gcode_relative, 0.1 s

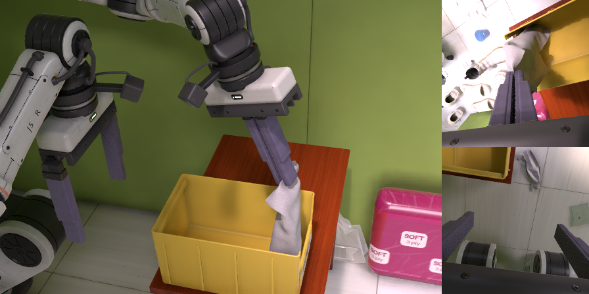R 371 32 553, 0 0 -100, 0 -100 0, 128. L 632 124 574, 35 0 -94, -89 30 -33, 3. Camera 752 -518 1107, -26 76 -59, 96 28 -6

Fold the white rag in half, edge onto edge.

T2 G91 G1 X-4.3 Y-0.2 Z-7.6 A-0.1 B0.9 C0.7 S0.7
